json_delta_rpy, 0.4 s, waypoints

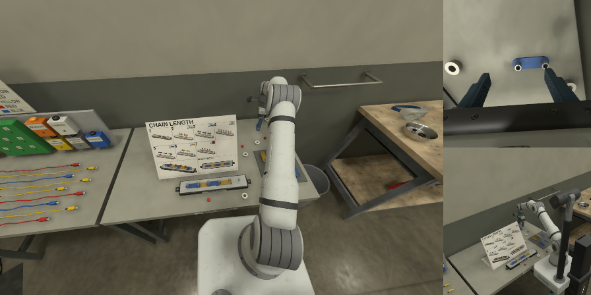R 741 -163 938, -1 0 -100, 97 -24 -1, 80. Base. Camera 1 143 1580, 64 -5 -77, -8 -100 0

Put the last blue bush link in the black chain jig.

{"arm": {"position": {"x": 23.9, "y": -10.9, "z": -17.8}, "rotation": {"roll": -0.1, "pitch": -0.5, "yaw": -0.2}}, "base": {"forward": 0.2, "left": 0.0, "turn_left": 0.0}}
